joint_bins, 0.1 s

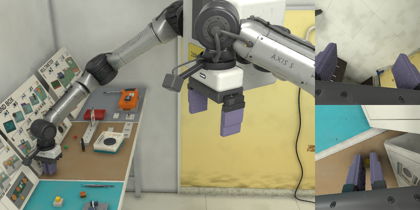R joints 52 31 -81 51 70 -62 -22, 581 -315 21, 0 0 -100, 70 -71 0, 12. L joints 75 81 -48 119 102 -115 39, 367 441 531, 0 0 -100, 0 -100 0, 94. Torso joints 502. Base. Camera 737 947 847, -40 -81 -42, -89 46 -2

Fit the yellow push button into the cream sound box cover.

131 136 126 142 128 124 135 0 128 128 128 128 128 128 128 255 128 128 128 128
